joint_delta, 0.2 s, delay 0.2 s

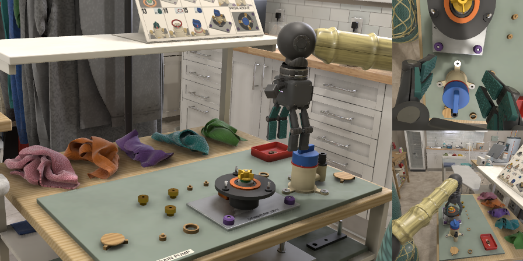R joints 141 65 60 116 -65 -96 -20, 589 -353 154, 0 1 -100, 92 -39 0, 78. Torso joints 405. Camera -42 660 533, 64 -71 -30, -73 -68 3

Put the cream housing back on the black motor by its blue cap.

R516559498482474446324506
